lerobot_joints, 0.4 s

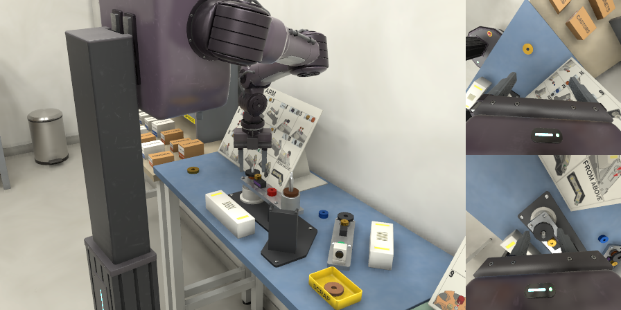R joints 73 -17 -113 62 -67 -7 -62, 385 140 113, 0 0 -100, 79 -62 0, 55. L joints 91 77 -113 97 -69 -2 53, 416 441 207, 0 0 -100, 83 55 0, 110. Torso joints 922. Base. Camera -475 -977 772, 53 75 -40, 82 -58 -1
{"right_j1.pos": 72.8, "right_j2.pos": -16.6, "right_j3.pos": -112.6, "right_j4.pos": 61.8, "right_j5.pos": -66.9, "right_j6.pos": -6.8, "right_j7.pos": -61.6, "right_grip.pos": 50, "left_j1.pos": 91.4, "left_j2.pos": 76.9, "left_j3.pos": -112.5, "left_j4.pos": 96.7, "left_j5.pos": -68.8, "left_j6.pos": -2.2, "left_j7.pos": 53.0, "left_grip.pos": 100, "t1.pos": 921.9, "forward.pos": 0.0, "left.pos": 0.0, "turn_left.pos": 0.0}

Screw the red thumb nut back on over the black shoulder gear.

{"right_j1.pos": 82.5, "right_j2.pos": -10.5, "right_j3.pos": -105.7, "right_j4.pos": 76.7, "right_j5.pos": -74.4, "right_j6.pos": -4.2, "right_j7.pos": -54.2, "right_grip.pos": 70, "left_j1.pos": 88.6, "left_j2.pos": 72.0, "left_j3.pos": -111.1, "left_j4.pos": 105.2, "left_j5.pos": -68.2, "left_j6.pos": -6.3, "left_j7.pos": 65.7, "left_grip.pos": 61, "t1.pos": 922.1, "forward.pos": 0.1, "left.pos": 0.0, "turn_left.pos": 0.0}
